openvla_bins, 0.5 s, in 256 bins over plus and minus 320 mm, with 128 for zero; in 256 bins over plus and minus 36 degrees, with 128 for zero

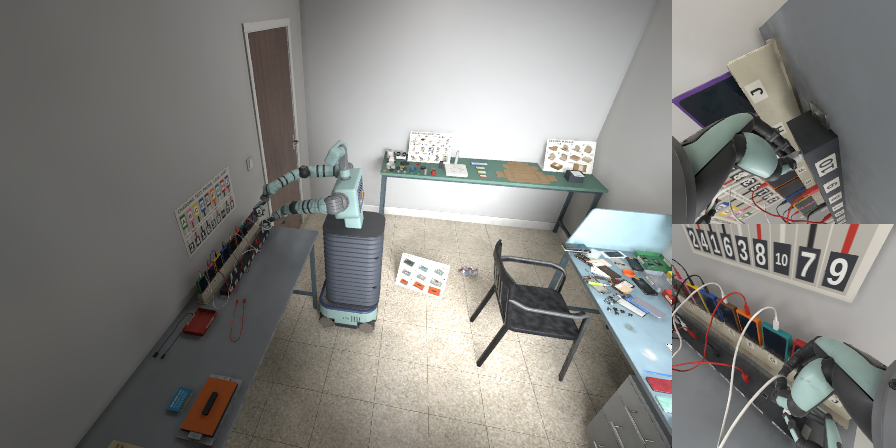R -513 -45 2226, 19 98 -5, -98 19 10, 0, tips 14 33 90, 16 43 92, 6 38 54. L -510 42 2319, -22 82 -52, 97 15 -17, 2, tips 9 -32 103, 17 -45 105, 4 -47 105. Base. Camera 2147, -1 -83 -55

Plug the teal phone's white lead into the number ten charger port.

128 128 128 128 128 128 0 128 128 128 128 128 128 128 128 128 128 129 129 128 128 128 0 129 128 128 128 128 128 128 128 128 128 128 128
